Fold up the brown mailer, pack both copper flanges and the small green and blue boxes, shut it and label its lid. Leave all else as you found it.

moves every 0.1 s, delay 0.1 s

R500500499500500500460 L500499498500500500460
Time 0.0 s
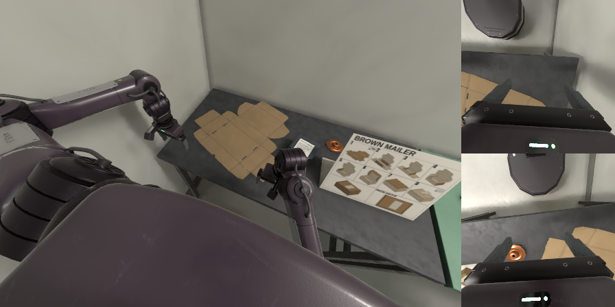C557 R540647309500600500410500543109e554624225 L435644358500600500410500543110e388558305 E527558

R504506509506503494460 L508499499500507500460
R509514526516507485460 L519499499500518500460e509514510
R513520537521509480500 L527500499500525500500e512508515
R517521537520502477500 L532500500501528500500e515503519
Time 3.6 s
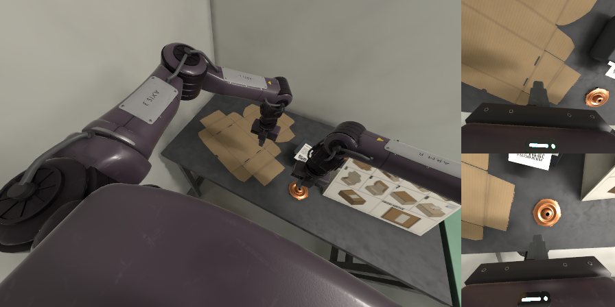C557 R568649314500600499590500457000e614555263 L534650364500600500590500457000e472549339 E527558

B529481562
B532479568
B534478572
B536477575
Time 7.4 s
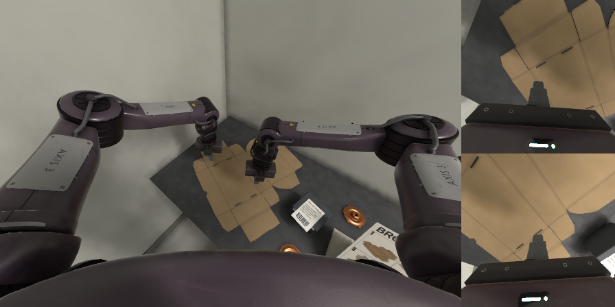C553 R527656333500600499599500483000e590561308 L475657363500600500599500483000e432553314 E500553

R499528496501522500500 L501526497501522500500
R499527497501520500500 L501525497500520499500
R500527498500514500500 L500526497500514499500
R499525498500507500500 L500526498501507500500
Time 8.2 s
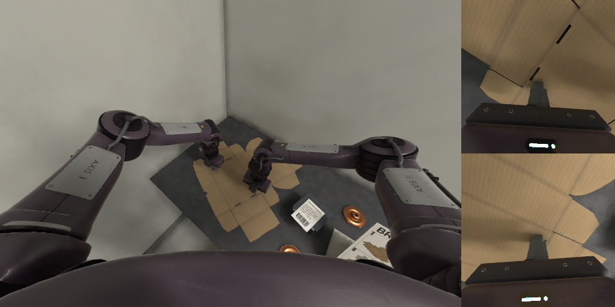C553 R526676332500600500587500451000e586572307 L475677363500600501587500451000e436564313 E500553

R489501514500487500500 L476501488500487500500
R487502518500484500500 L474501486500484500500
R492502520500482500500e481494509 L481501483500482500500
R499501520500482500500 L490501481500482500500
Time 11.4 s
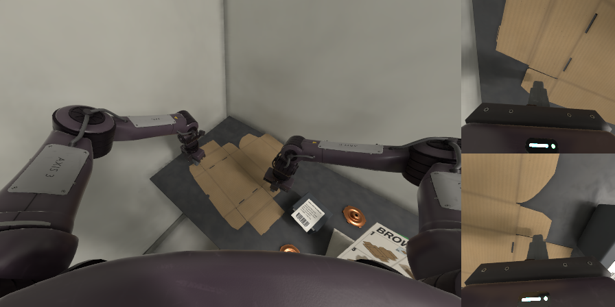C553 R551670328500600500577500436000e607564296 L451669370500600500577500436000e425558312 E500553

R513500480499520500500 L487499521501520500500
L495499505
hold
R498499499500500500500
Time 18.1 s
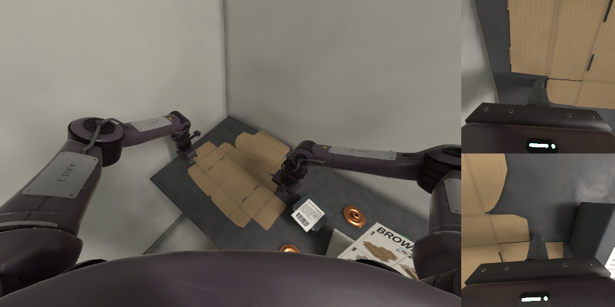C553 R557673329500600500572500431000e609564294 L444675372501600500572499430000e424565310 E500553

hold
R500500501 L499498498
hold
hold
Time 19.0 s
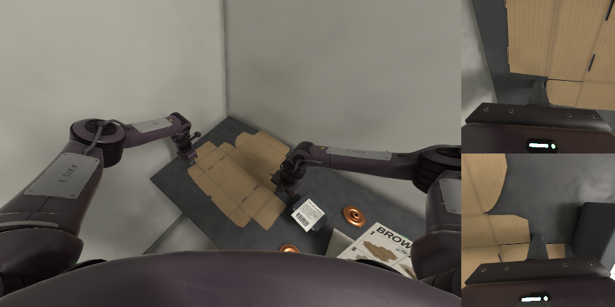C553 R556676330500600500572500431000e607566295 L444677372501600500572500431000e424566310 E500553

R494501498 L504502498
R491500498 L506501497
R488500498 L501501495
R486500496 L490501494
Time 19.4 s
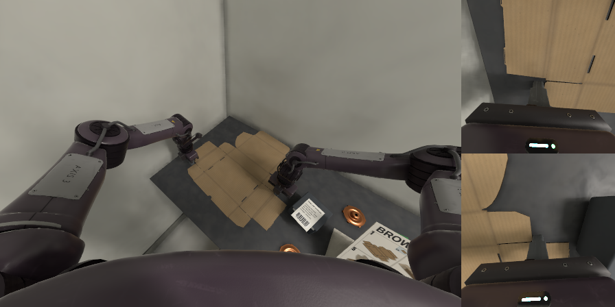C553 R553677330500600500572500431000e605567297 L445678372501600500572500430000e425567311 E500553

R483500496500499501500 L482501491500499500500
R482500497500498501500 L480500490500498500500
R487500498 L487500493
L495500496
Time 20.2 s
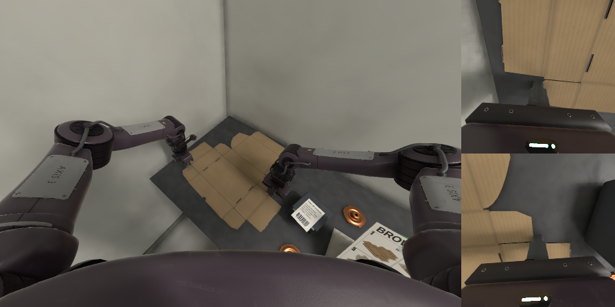C553 R547677328500600500573500432000e602568299 L438678368501600501573500432000e417565309 E500553

R501501512500494501500 L493501483500493500500
R503501523501489501500 L491502474500489500500
R505501531501485500500 L491502468499486499500
R505501537501483500500 L493502465499484499500
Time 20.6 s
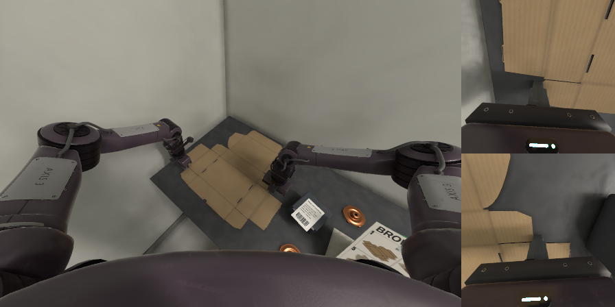C553 R549677336500600499581500442000e599567302 L436678361500600502581501442000e407564304 E500553

R504500541502482500500e480495515 L495502464499482500500
R499500490500504500500e502502498 L501500502500499500514
L501500501501499500505
R499500485500506500500
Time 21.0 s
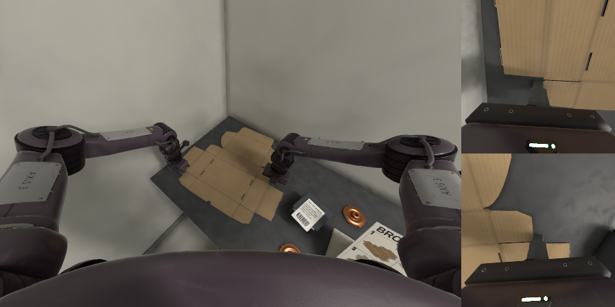C553 R550677343500600499587500452000e597567303 L435678357500600501585500447000e405564303 E500553

hold
hold
hold
R501499502500499500500 L502499498500499500500
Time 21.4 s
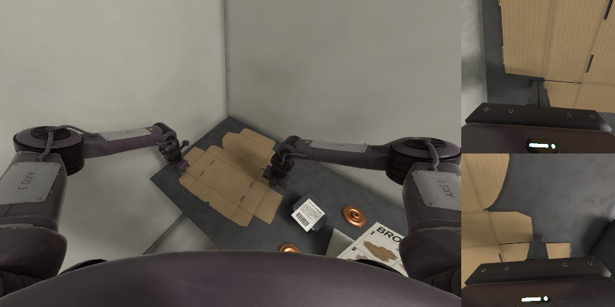C553 R549677339500600499585499447000e599567302 L435678357501600501585500447000e405564303 E500553

R502499506500498500500 L502498495500498500500
R503499512500495500500 L501498488500495500500
R503499517501492501500 L500498483500492500500
R501499518500490501500 L500499480500490499500
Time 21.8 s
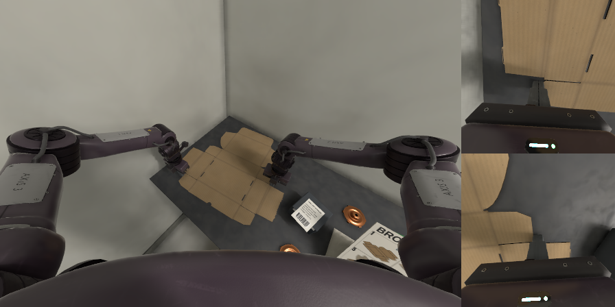C553 R551677344500600499589500453000e597567303 L435677352500600501588500453000e402564301 E500553

R500499520500490500500 L501500480500490499500
R499500520501490500500 L502500479500490500500
R498500520501490500500 L503499477500490500500
R500500520500489500500 L506499477500490500500
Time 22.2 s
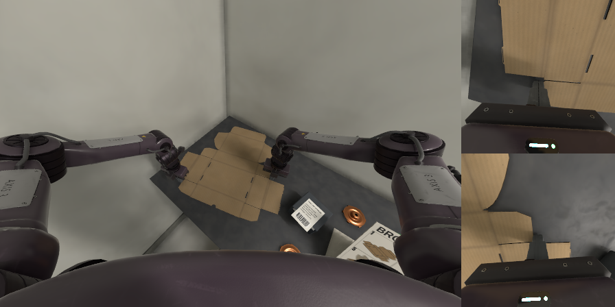C553 R551677353501600499595499468000e592566307 L435677343500600501595500468000e396564296 E500553

R502499520500489501500 L509499479500490499500
R504499520501490501500 L511500479500490499500
R503499518501490500500 L512500479500490500500
R502499517501490500500 L513499478500489500500
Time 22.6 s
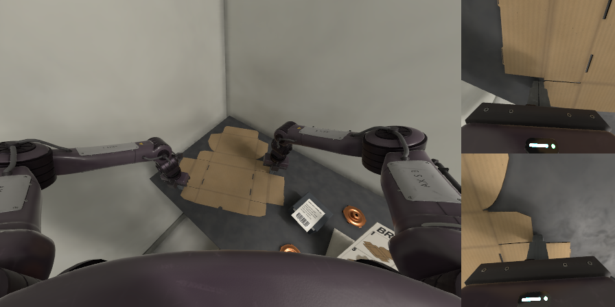C553 R552677363501600500599499485000e586566309 L440677333500600501599500485000e393565293 E500553

R502499517500490500500 L515499478500489500500
R500499516500489500500 L515499478500490500500
R498500514500490501500 L514499480500491500500
R498500511500492501500 L511499485500492499500
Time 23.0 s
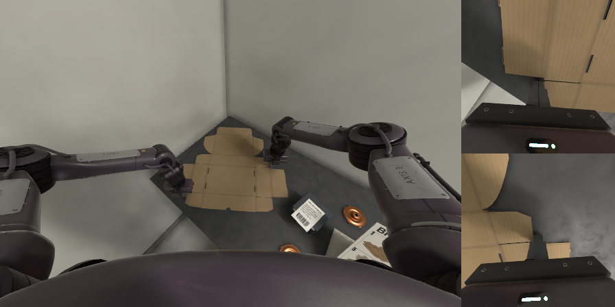C553 R552677369500600499600500499000e578566312 L445677324499600501600501499000e392567291 E500553

R499500507500495500500 L508499491500495499500
R499500503500498500500 L504499496
hold
hold
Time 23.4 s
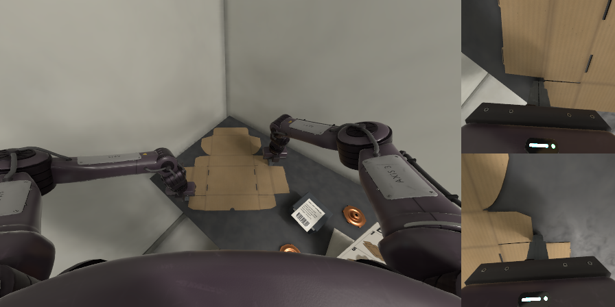C553 R552677372501600499600499503000e575567313 L448677322500600501600500503000e392568291 E500553

R503495502 L497491503
R507490507 L494483511
R509487507 L493482527e505489508
R507487503 L494485543e514490516
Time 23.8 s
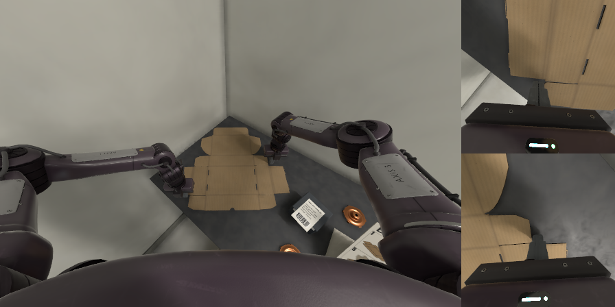C553 R554674375500600499600500503000e575566313 L445672328500600501600500503000e392565292 E500553

R505491500 L496487550
L497490549
L498494548
R500499498 L499498547
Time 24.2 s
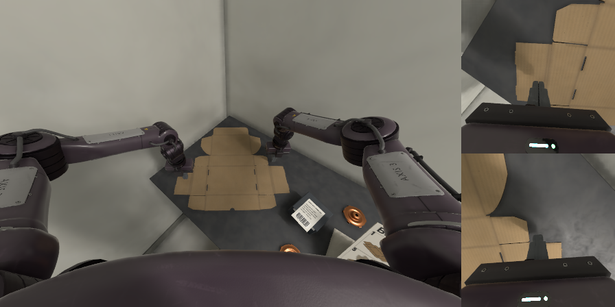C553 R555672375500600499600500503000e576564313 L443668350500600500600500503000e401563300 E500553

L500500546
L501502543
L502507532
L502511519
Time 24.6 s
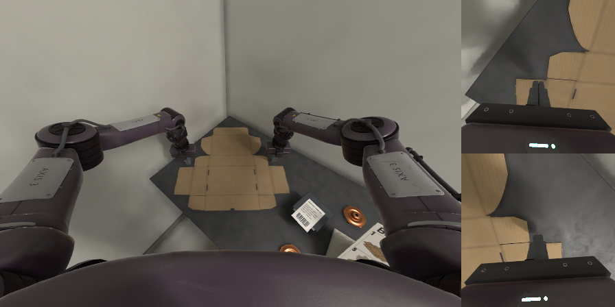C553 R555672375500600499600500503000e576564313 L443670369501600500600499503000e417565308 E500553

L500508508
hold
hold
hold
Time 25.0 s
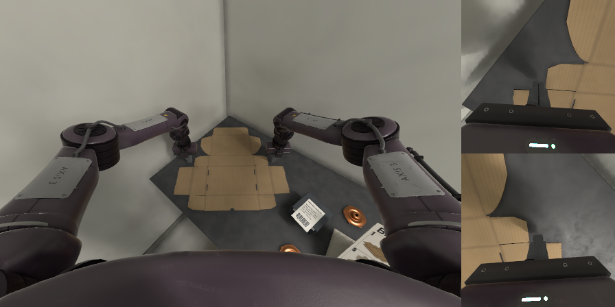C553 R555672375500600499600500503000e576564313 L443672372500600500600500503000e421567309 E500553

hold
hold
R501500497
hold
R500499497
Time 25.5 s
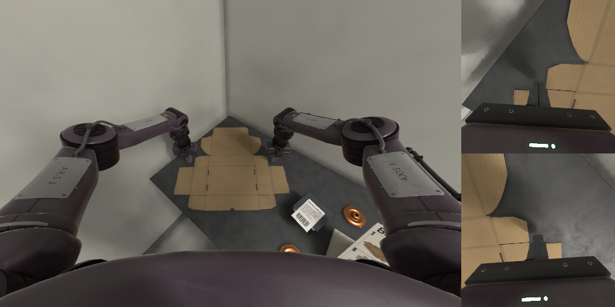C553 R555672375500600499600500503000e576564313 L443672372500600501600500503000e421567309 E500553

hold
hold
hold
R499505498 L501505498
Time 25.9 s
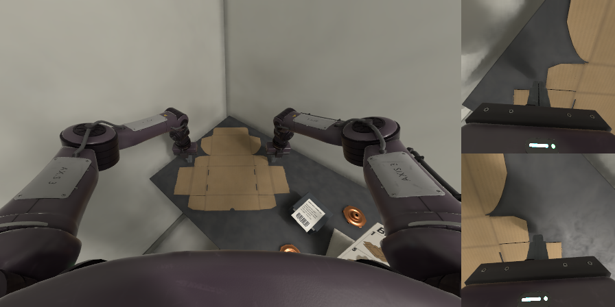C553 R555672375500600499600500503000e576564313 L443672372500600501600500503000e421567309 E500553

R497510498 L501512497
R497513498 L502514497
R496511499 L504511498
R490506498 L508506497
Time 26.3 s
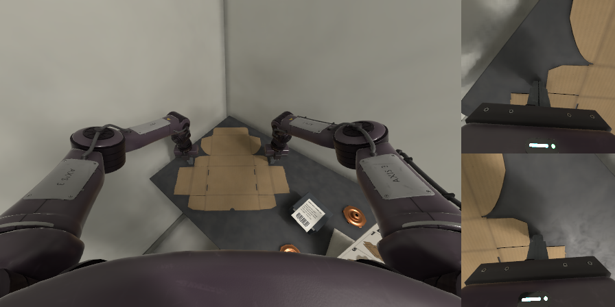C553 R554677375500600499600500503000e572568313 L444677372500600500600500503000e424571309 E500553

R485502498 L512502498
R485502498 L510502498
R486501498 L506502499
R487497499
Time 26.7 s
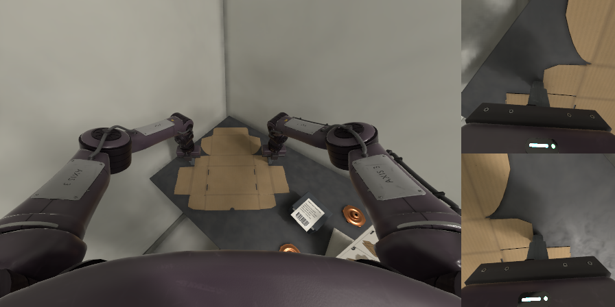C553 R551677376503600500600498502000e568569314 L445677372499600501600501504000e426571310 E500553

R489492499500499504500
R488487499500499509500
R486484498500499514500
R484482498500499517500
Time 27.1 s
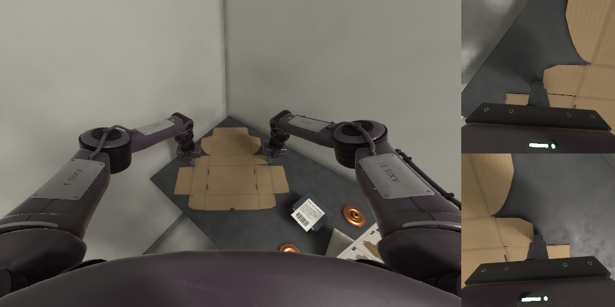C553 R550673375494600499600506503000e575566313 L446677372499600500600501504000e426571310 E500553

R482482499500500519500
R477484498499500519500 L504502499
R472485498500499517500 L502502500
R466489498500499511500 L502502500
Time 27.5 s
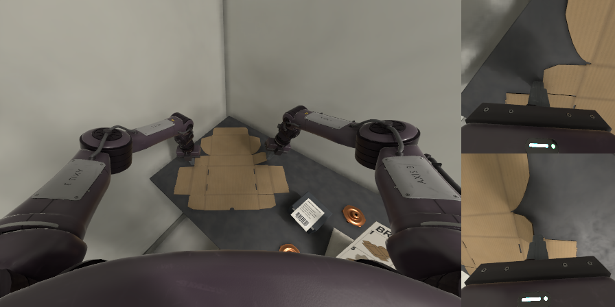C553 R545665376470595499595530502000e584564311 L445678372499600500600501503000e426571310 E500553

R462495498
R459503497
R462509498
R470508499
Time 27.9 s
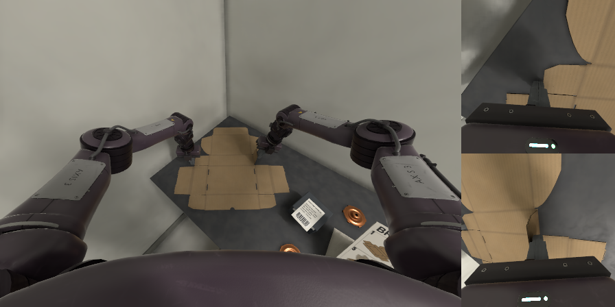C553 R531664375466594498594534503000e580565312 L446677372500600500600500503000e427571310 E500553

R474514498
R477518498
R480520498
R484516499
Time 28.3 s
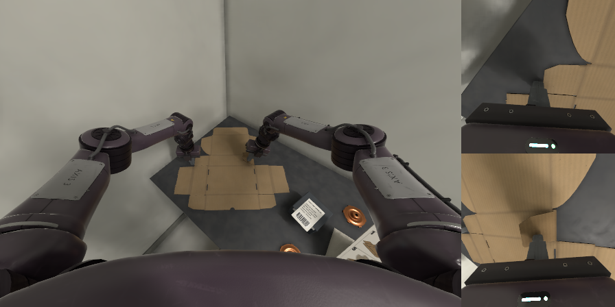C553 R520672374466594498594534502000e570571313 L446677372500600500600500503000e426571310 E500553

R487511498
R492508498
R495509497 L505502500
R496509497 L510501500
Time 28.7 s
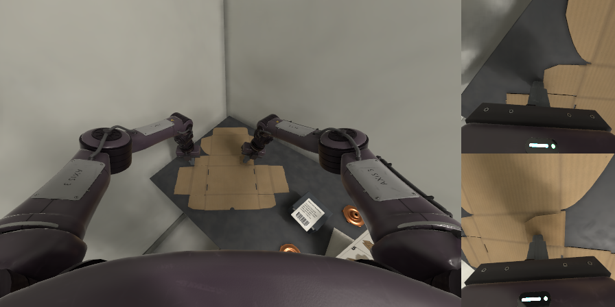C552 R517675375467594499594533502000e565573314 L445678373499600501600501504000e427571311 E500553

L514501499
L513497499
L512492499500501497500
L512487500500501492500
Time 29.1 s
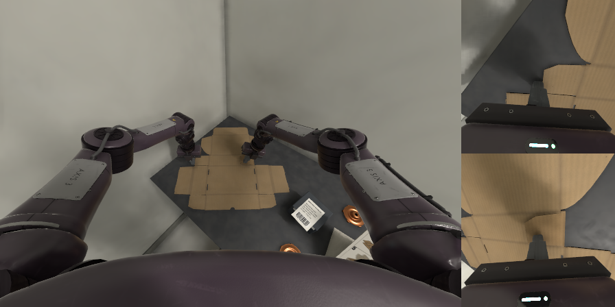C552 R517675375467594498594533502000e566572314 L446676373498600501600502504000e427571311 E500553

L513485500500501486500
L515484500501501482500
L518483500501501480500
L523483501500501481500
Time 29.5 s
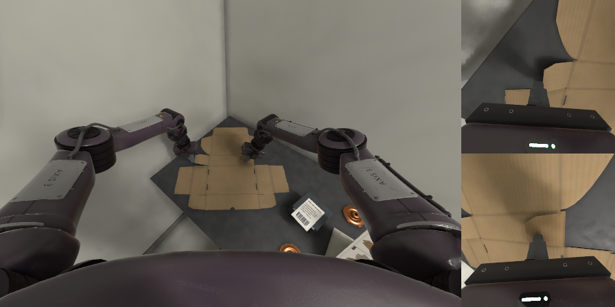C552 R518675375467594499594533502000e566573314 L449669373519598502598480504000e416568308 E500553

L528485501500501484500
L534488501500501489500
L538493500
L533497500
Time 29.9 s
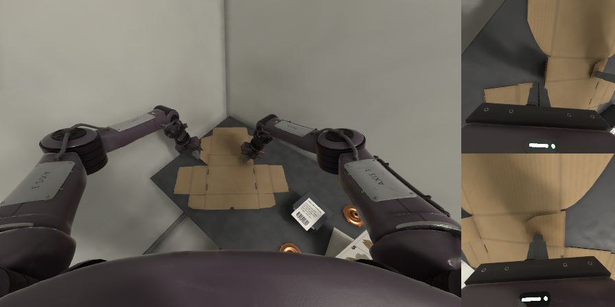C552 R516675375466594498594534503000e565573314 L460664373534594502594466503000e414568307 E500553

L532501499
L530509499
L527516500
L525519501
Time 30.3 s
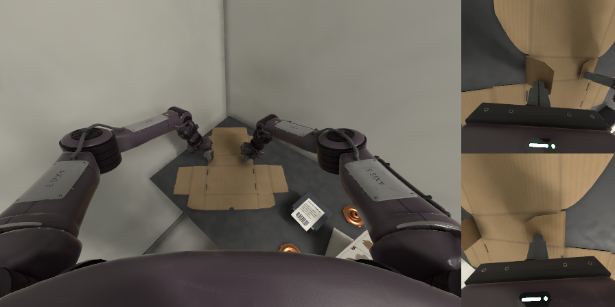C552 R516675375466594499594534503000e565573314 L473667374534594502594466503000e423571310 E500553

L522520501
L518516501
R501507497500499499500 L510510500500500501500
R511495497500499495500 L493496500500500505500
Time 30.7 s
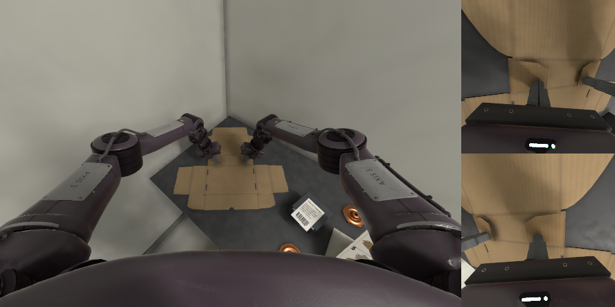C553 R516675375466594498594534503000e565572314 L481674374534594501594466503000e432575310 E500553

R523482497500500490500e511480503 L479483499501499509500
R525470497501500487500 L476473498501499513500
R520466496501500485500 L481468495500500515500
R520468496500500485500 L481469495499500515500
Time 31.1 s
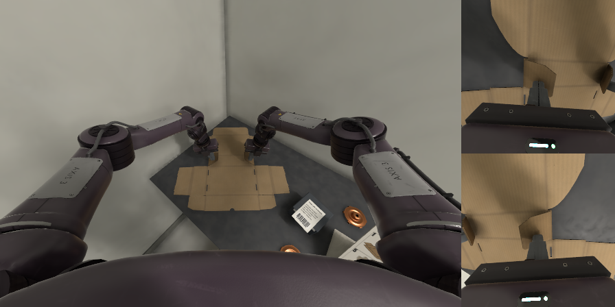C553 R525664373484599500599516503000e570562314 L473664373516599502599484503000e428567310 E500553

R521471496500500487500 L477472494499500514500
R525475485500500490500 L473475482500500510500e482479499
R530479470499500493500 L469479466500500506500
R527491454 L470491451
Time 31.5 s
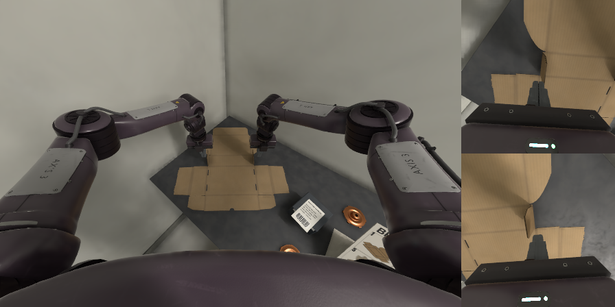C553 R537654367500600500600500503000e579553313 L461654365501600501600499503000e417558308 E500553

R523504444 L475503442
R523509441 L478510439
R524508442 L480511441
R524509443e537499473 L480513444
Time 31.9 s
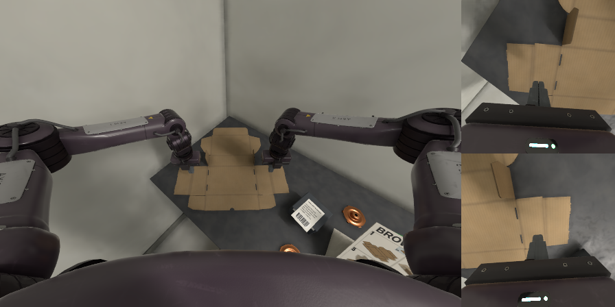C553 R548656343500600500600500503000e600553303 L451657340500600502600500503000e396559297 E500553

R522512446 L480514448e473503475
R517521456 L483522456
R513530468 L489528468
R507522484 L494521483
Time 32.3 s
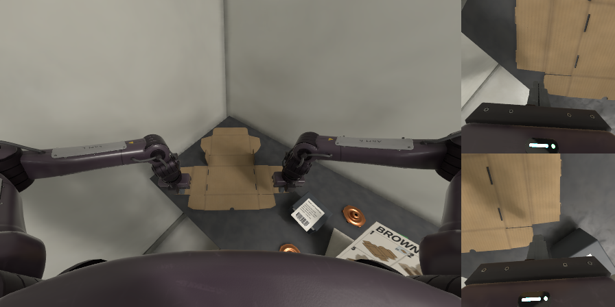C552 R556665325500600499600500503000e611556295 L444666321500600501600500503000e387562288 E500553

R502507496500500500500
L500500500
hold
hold
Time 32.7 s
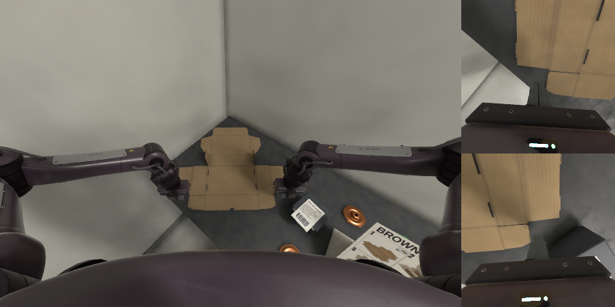C553 R557667323500600499600500503000e611556294 L444668320500600501600500503000e387563286 E500553

R500499498
R499507500 L501507499
R497522502 L504521500
R496527502500499500500 L506525500
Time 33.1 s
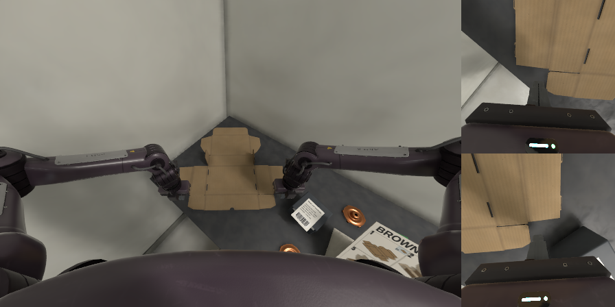C553 R556671324500600499600500503000e609559296 L445672320500600501600500503000e388565288 E500553

R497521502 L505519500499500501500
R494511501 L506510500
R487504498 L511504500
R482501498 L511501500
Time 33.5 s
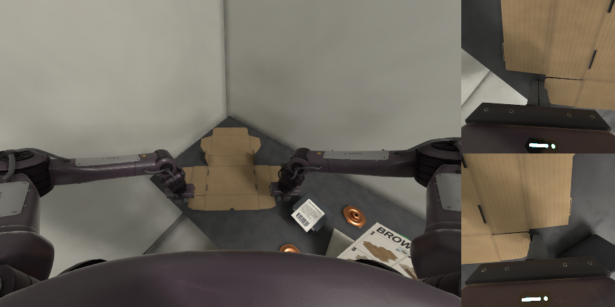C553 R553677325501600500600499504000e605562298 L448678321499600500600501503000e392569291 E500553

R485501498
R485498498
R487494498
R488488498500499507500
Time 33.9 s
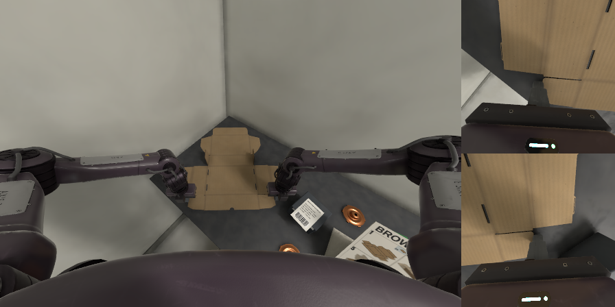C553 R552677324503600500600497503000e603563299 L447678321497600500600503503000e392569292 E500553

R487483499500500512500
R485482499500500517500
R484483498500499520500
R489484499500500518500 L500501499
